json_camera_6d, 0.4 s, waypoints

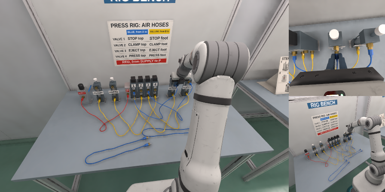R 220 -79 834, -4 44 90, 99 -6 8, 12. Base. Head -6 40. Camera 1431, 0 -77 -64
{"arm": {"position": [0.220, -0.079, 0.834], "rotation": [-0.091, -0.895, 0.438, 0.995, -0.063, 0.078], "gripper": 0.012}, "base": [0.000, 0.000, 0.000], "head": [-0.103, 0.697]}

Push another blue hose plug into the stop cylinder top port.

{"arm": {"position": [0.218, -0.086, 0.843], "rotation": [-0.094, -0.899, 0.429, 0.994, -0.064, 0.083], "gripper": 0.000}, "base": [0.000, 0.000, 0.000], "head": [-0.102, 0.698]}
